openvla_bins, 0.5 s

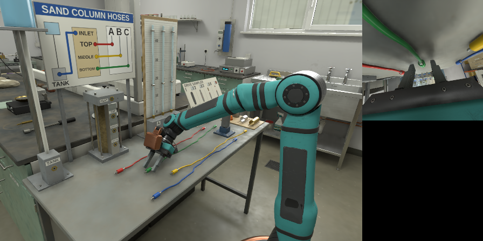R -135 201 946, -46 81 -36, 82 24 -52, 40. Base. Camera 1371, 4 -93 -36

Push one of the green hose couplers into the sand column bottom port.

128 130 129 128 128 128 93 128 128 128
